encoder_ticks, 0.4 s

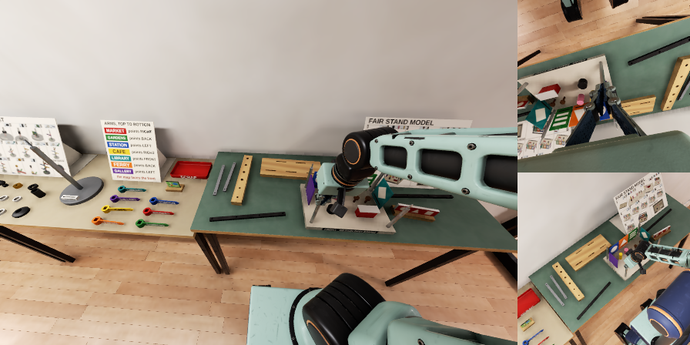R joints -35 -24 -35 144 -21 41 14, 332 -38 166, 29 0 -96, 0 100 0, 3. Torso joints 280. Base. Camera 1 140 618, 70 4 -72, 6 -100 0
1653,1773,1646,3684,1803,2514,2211,3,280,0,0,2048

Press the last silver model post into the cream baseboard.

1651,1777,1647,3680,1806,2516,2211,17,280,0,0,2048
